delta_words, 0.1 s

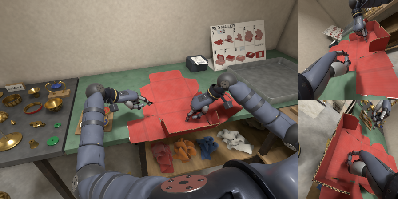R 217 581 586, 16 98 12, -99 15 7, 0, tips 33 78 94, 29 110 122, 5 40 64, -10 38 58, -22 37 55. L -81 523 586, 22 96 15, -80 27 -53, 0, tips 33 -78 95, 29 -110 121, 5 -41 64, -10 -38 59, -22 -37 54. Base. Camera 1444, -3 62 78, 100 4 0

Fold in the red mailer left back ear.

R right 2 down 12 tipright 3t500499500i500497501m500500500r500500500l500500500 L left 36 down 25 away 26 tipaway 2 ccw 5 tipright 2t500501501i500500500m500500500r500500500l500500500 B500500500
